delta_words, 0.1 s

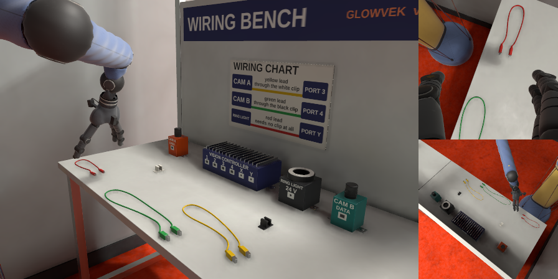R -399 361 1160, -32 92 25, 55 -3 84, 152, tips 0 -92 177, 15 90 178, -15 90 178. Base. Camera 518, 0 28 96, 100 -1 0

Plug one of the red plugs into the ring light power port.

R left 17 down 4 away 20 tipnear 2t500500500i500500500m500500500
